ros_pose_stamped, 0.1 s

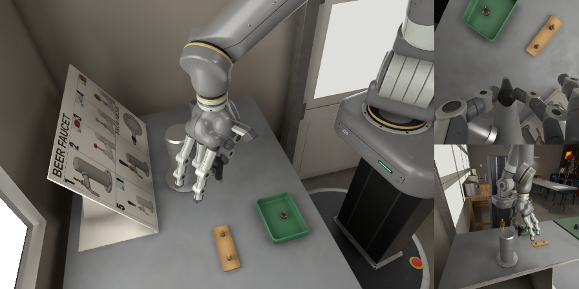R 476 -100 137, 1 0 -100, 92 39 1, 20, tips 0 -23 174, 30 95 176, 0 20 177, -30 95 176. Camera 647 355 678, -25 -67 -70, -91 41 -6
pose: {position: {x: 0.4758, y: -0.1005, z: 0.1374}, orientation: {x: 0.550, y: 0.835, z: 0.003, w: 0.002}}
gripper: {position: 0.0198}
thumb: {thumb_x: 0.0000, thumb_y: -0.0227, thumb_z: 0.1745}
index: {index_x: 0.0303, index_y: 0.0947, index_z: 0.1762}
middle: {middle_x: 0.0000, middle_y: 0.0203, middle_z: 0.1770}
ring: {ring_x: -0.0303, ring_y: 0.0951, ring_z: 0.1760}

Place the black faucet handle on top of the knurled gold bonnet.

pose: {position: {x: 0.4700, y: -0.1134, z: 0.1854}, orientation: {x: 0.389, y: 0.921, z: 0.000, w: 0.002}}
gripper: {position: 0.0050}
thumb: {thumb_x: 0.0000, thumb_y: 0.0076, thumb_z: 0.1597}
index: {index_x: 0.0303, index_y: 0.0946, index_z: 0.1763}
middle: {middle_x: 0.0000, middle_y: -0.0258, middle_z: 0.1500}
ring: {ring_x: -0.0303, ring_y: 0.0955, ring_z: 0.1759}
